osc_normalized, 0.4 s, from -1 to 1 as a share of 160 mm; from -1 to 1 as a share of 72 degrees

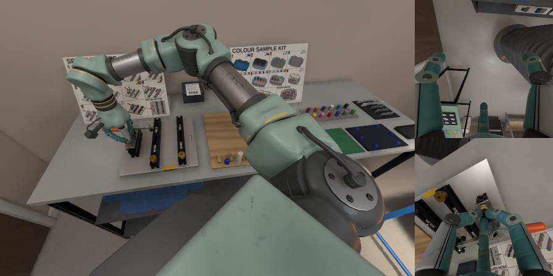R 558 -89 118, 0 0 -100, 100 3 0, 8, tips 0 -12 147, 10 6 147, -11 6 147. L 307 334 323, 0 0 -100, 0 -100 0, 142, tips 0 82 147, 71 -41 147, -71 -41 147. Base. Head -43 49. Camera 83 -51 552, 48 -45 -75, -68 -74 0

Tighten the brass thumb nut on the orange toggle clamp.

[-0.004, 0.002, -0.041, 0.000, -0.003, -0.306, 0.90, 0.000, 0.000, 0.000, 0.000, 0.000, 0.000, 0.000, 0.000, 0.000, -0.003, -0.001, 0.001, 0.000, 0.000, 0.000, -1.00, 0.000, 0.000, 0.000, 0.000, 0.000, 0.000, 0.000, 0.000, 0.000, 0.000, 0.000, 0.000, 0.000, 0.000]
